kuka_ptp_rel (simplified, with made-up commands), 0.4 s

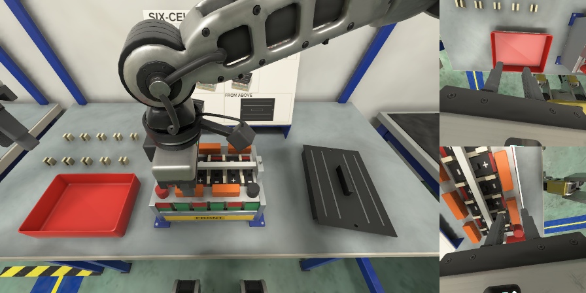R joints 115 3 -101 111 -69 73 11, 282 56 150, 0 0 -100, -100 -3 0, 30. L joints 120 82 -97 123 -74 106 -147, 319 343 217, 0 0 -100, -17 -99 0, 36. Torso joints 410. Base. Head 0 49. Camera 118 0 430, 66 0 -75, 0 -100 0

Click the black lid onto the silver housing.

R: PTP_REL {A1 0.19, A2 14.85, A3 2.79, A4 8.10, A5 0.66, A6 5.43, A7 -18.36}
R: GRIP(40.3)
L: PTP_REL {A1 0.00, A2 0.11, A3 0.00, A4 -0.02, A5 -0.03, A6 0.01, A7 -0.12}
